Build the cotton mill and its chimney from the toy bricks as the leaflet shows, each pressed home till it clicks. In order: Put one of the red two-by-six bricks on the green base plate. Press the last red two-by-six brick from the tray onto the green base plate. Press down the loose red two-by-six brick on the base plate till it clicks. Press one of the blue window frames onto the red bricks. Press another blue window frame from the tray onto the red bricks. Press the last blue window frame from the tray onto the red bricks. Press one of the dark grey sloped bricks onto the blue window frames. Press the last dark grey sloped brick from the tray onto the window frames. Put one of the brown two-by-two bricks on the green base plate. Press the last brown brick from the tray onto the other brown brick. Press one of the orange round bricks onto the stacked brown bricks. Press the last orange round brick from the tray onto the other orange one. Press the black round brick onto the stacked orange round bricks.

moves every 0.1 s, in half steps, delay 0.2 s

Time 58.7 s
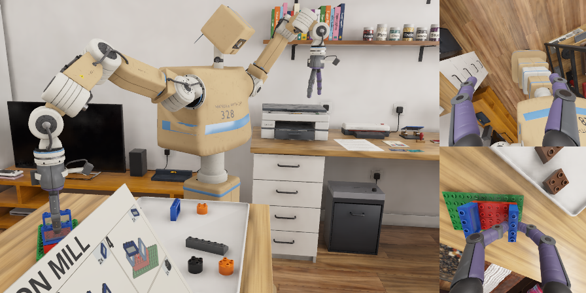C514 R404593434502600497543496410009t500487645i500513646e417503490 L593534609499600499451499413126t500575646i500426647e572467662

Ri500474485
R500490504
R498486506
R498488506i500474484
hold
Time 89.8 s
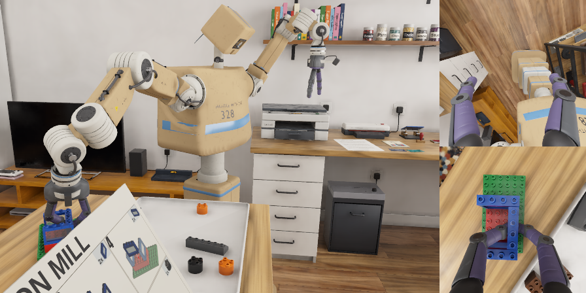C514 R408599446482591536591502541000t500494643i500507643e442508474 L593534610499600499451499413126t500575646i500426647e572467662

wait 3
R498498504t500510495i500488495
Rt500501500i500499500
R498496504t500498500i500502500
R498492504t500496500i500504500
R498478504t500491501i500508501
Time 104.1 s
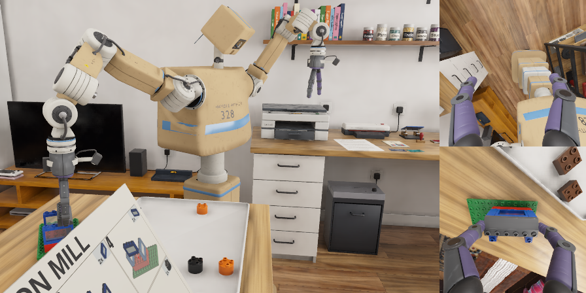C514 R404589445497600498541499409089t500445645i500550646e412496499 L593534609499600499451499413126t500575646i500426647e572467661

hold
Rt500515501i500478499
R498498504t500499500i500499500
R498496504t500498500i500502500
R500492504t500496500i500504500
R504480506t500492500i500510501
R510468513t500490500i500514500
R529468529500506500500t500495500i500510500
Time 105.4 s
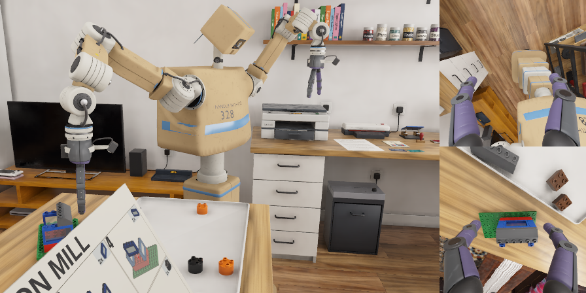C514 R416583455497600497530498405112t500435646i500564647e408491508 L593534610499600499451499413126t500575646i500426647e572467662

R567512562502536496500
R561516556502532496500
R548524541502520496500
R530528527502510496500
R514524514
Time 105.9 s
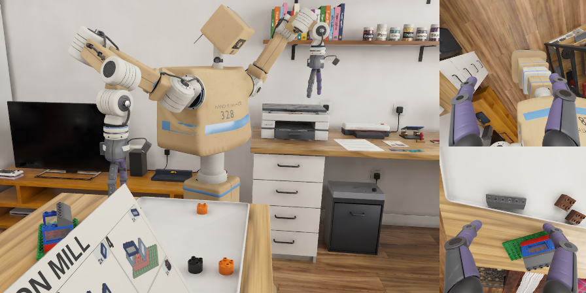C514 R433587471499600498500498400111t500436646i500563647e405494510 L593534609499600499451499413126t500575646i500426647e572467662

R505514509
R501504503
hold
R499498502
hold
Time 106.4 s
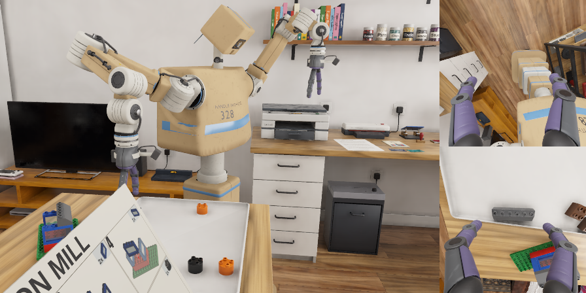C514 R436592473501600499497499400111t500436646i500563647e404497509 L593534609499600499451499413126t500575646i500426647e572467662

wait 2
R499512502
R499526502
R502538501
R502540501
R501534503499498502500
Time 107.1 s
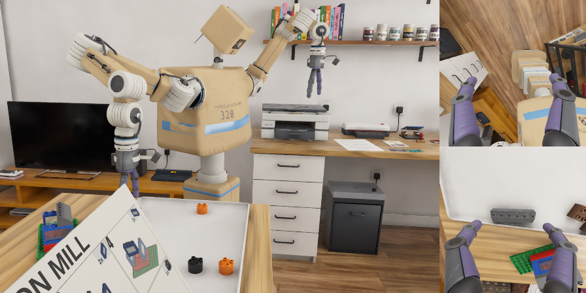C514 R436596473501600499498499400111t500436646i500563647e405499507 L593534609499600499451499413126t500575646i500426647e572467662

R499524502
R501512503
hold
hold
hold
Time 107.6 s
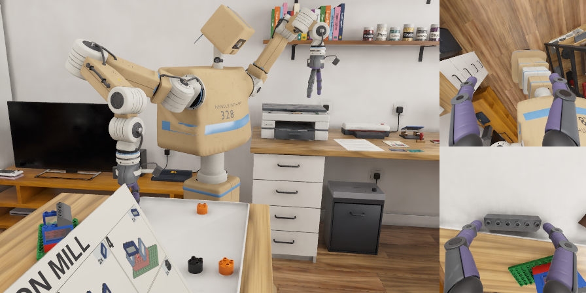C514 R436603473500600499498499400111t500436646i500563647e405502503 L593534609499600499451499413126t500575646i500426647e572467662

Rt500511500i500488500
hold
Rt500510500i500488500
Rt500506500i500488500
Rt500503501i500486500
Rt500514502i500472499
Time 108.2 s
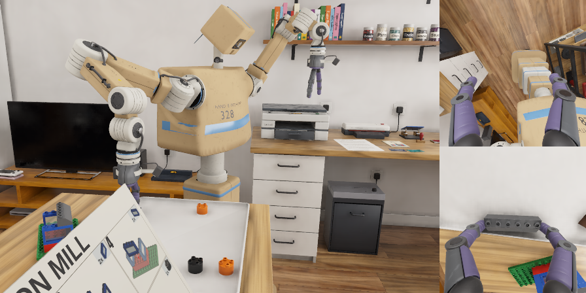C514 R436603473500600499498499400092t500445646i500554647e405502503 L593534609499600499451499413126t500575646i500426647e572467662

Rt500525500i500460495
Ri500463495
R498492504t500532497i500459492
R499480502
R499464502t500531497
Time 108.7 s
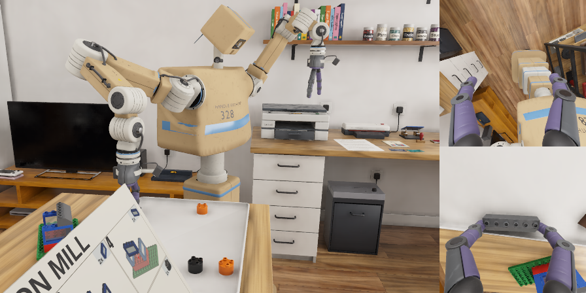C514 R436603473500600499498499400089t500444647i500550647e405502504 L593534609499600499451499413126t500575646i500426647e572467662

R501450503t500529497i500458492
R500446504
R498452504
R497466501
hold
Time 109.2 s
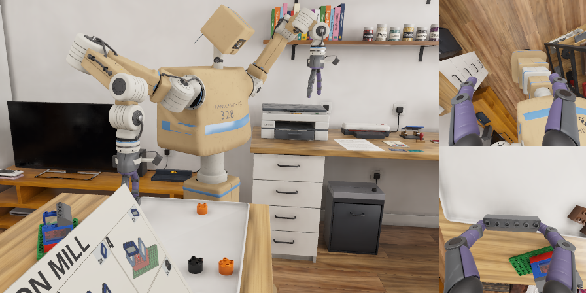C514 R436593473500600499498499400089t500445646i500551646e405496508 L593534609499600499451499413126t500575646i500426647e572467662

R499494502
hold
hold
R484492491
R466484477
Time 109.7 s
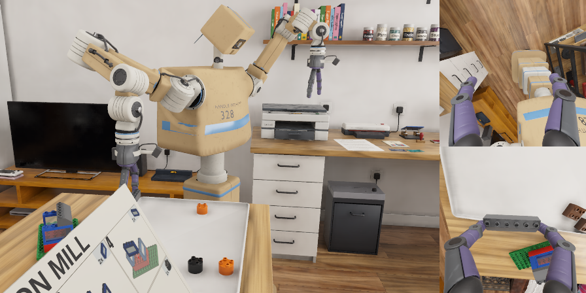C514 R436590473500600499498499400089t500445646i500551646e405495509 L593534609499600499451499413126t500575646i500426647e572467662

R447478465501494498500
R433472453500486500500
R423468445500476500500
R419466440499468502500
R415466439499464502500
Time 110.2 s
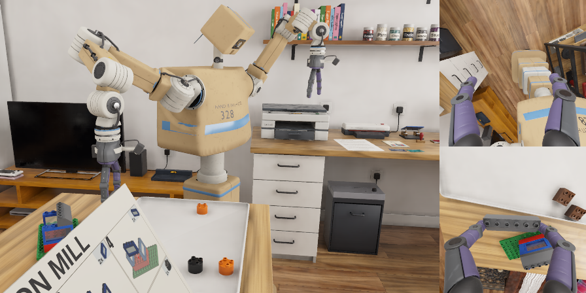C514 R422585462501600500508500400089t500445646i500551646e406493510 L593534609499600499451499413126t500575646i500426647e572467662

R416468441499464502500
R416472441499464502500
R423480445497468501500
R438496457497478501500
R461510475499490502500
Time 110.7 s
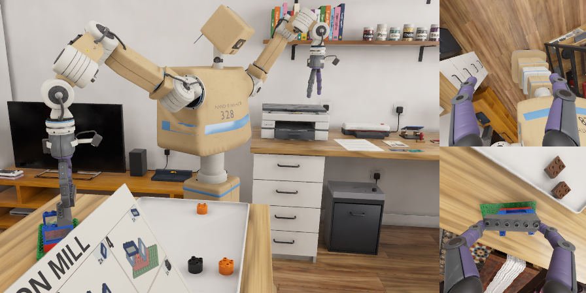C514 R401578446501600500538500407089t500445646i500551646e415491499 L593534609499600499451499413126t500575646i500426647e572467662

R480514490
R494512498
hold
hold
hold
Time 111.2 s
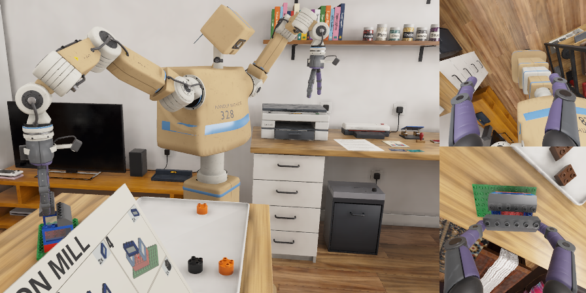C514 R396581442500600500542500409089t500445646i500551646e416495495 L593534609499600499451499413126t500575646i500426647e572467662

R498504504
R498510504
R498514504498500499500
R498514504
R502516505
R504518506
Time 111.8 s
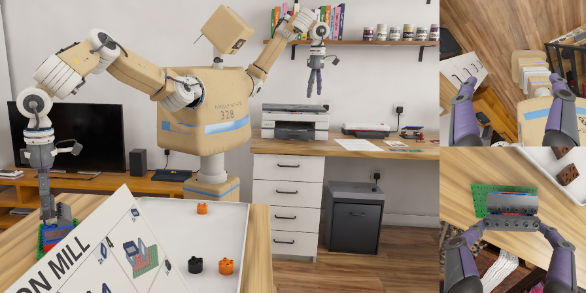C514 R396584442501600500542499409089t500445646i500551646e415497495 L593534609499600499451499413126t500575646i500426647e572467662

R505516504
R503512503
R504504500
R505500498
R502502501
